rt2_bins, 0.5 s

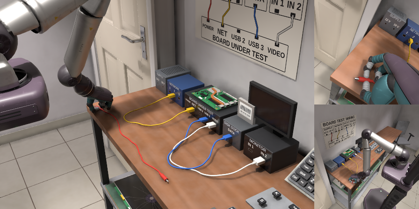R 372 277 -3, -2 21 -98, 99 11 0, 0, tips 17 35 106, 24 54 107, 7 44 63, -10 42 56, -21 41 51. Base. Camera 45 -872 637, 39 79 -47, 88 -47 -5

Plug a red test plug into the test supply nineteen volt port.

0 145 129 165 128 127 77 255 129 128 128 128 128 128 128 129 127 128 128 128 128 129 128 128 128 128
